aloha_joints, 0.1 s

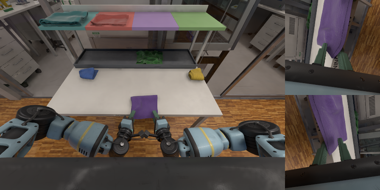R joints 73 32 -107 118 -31 -81 16, 447 -69 812, 92 21 -34, 34 0 94, 27. L joints 84 25 -119 116 -26 -86 25, 448 51 811, 92 -22 -34, -34 0 -94, 27. Torso joints 439. Base. Head 0 52. Camera 172 0 1344, 62 0 -78, 0 -100 0
[1.458, 0.445, -2.076, 2.033, -0.448, -1.507, 0.429, 0.25, 1.278, 0.560, -1.876, 2.059, -0.547, -1.415, 0.277, 0.25, 0.439, 0.000, 0.000, 0.000, -0.001, 0.899]

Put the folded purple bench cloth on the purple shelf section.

[1.457, 0.445, -2.076, 2.039, -0.449, -1.513, 0.426, 0.21, 1.278, 0.561, -1.875, 2.063, -0.547, -1.416, 0.275, 0.21, 0.439, 0.000, 0.000, 0.000, -0.001, 0.898]
